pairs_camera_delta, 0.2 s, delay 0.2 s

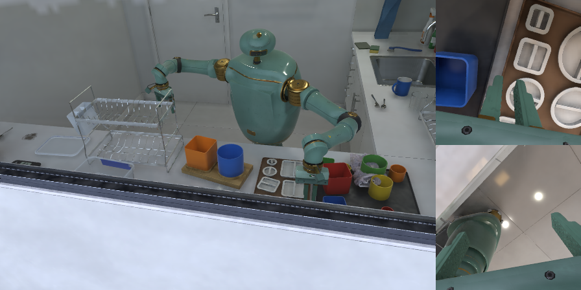R -284 -207 1835, 7 82 57, -71 -36 60, 110. L 336 195 1216, 3 92 40, -98 -6 20, 16. Base. Camera 994, -7 -82 -57

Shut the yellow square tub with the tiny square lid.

R: position x=+0 y=+0 z=+0 | L: position x=-37 y=+74 z=-31 rotation rx=-4.4 ry=+1.7 rz=+2.2
